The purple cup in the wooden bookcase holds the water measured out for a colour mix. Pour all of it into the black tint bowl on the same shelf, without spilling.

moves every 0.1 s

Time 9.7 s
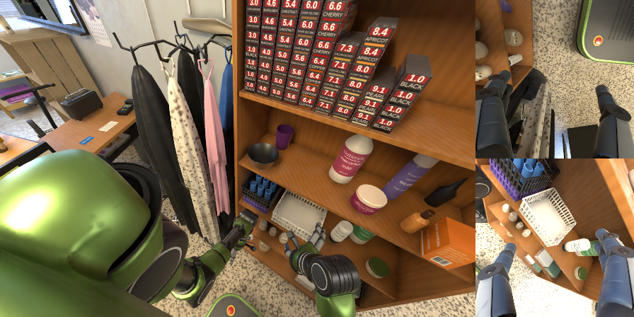C545 R557656309533561572576438518123t500430647i512570648m488570648e552659200 L503748328500600500442500418126t500575645i512426647m488426647e467659277

R487462519513505509500t500501500i500500499m500500499
R488463520513505510500t500506501i500495501m500495501
R488463520512505510500t500495497i500503498m500503498
R488465520512505511500t500499497i500499498m500499498
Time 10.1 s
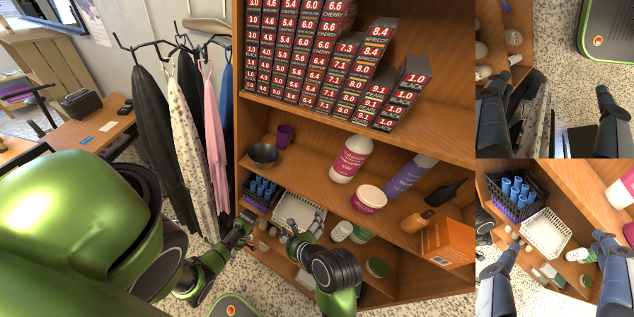C545 R553644316531554578583445506116t500434647i512567648m488567648e552660206 L503748328500600500442500418126t500575645i512426647m488426647e467659277

R488465521511504511500t500499498i500500498m500500498
R490466523511504512500t500502499i500498499m500498499
R491465524510504512500t500503500
R493466526510504513500t500508501i500494501m500494501
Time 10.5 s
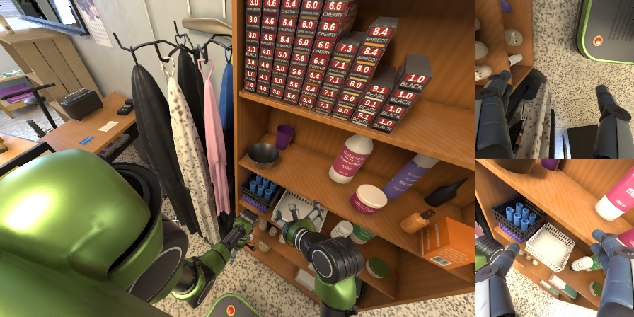C545 R550633323528549582590456496112t500436646i512565647m488565647e551659215 L503748328500600500442500418126t500575645i512426647m488426647e467659277

R494466527509504513500t500502500i500497500m500497500
R495468529509504514500t500504501i500497501m500497501
R496468530508503514500t500513501i500490501m500490501
R497469530507503515500t500501500i500499500m500499500
